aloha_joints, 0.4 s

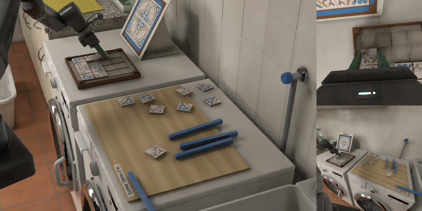R joints -41 63 63 -38 42 81, 693 352 43, 48 -13 -87, -25 -97 1, 48. Torso joints 490. Base. Camera -176 -1273 928, 49 69 -54, 81 -59 -1
[-0.707, 1.101, 1.105, -0.664, 0.736, 1.420, 0.43, 0.490, 0.000, 0.000, 0.000]

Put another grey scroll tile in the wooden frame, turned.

[-0.707, 1.110, 1.107, -0.671, 0.726, 1.430, 0.34, 0.490, 0.000, 0.000, 0.000]
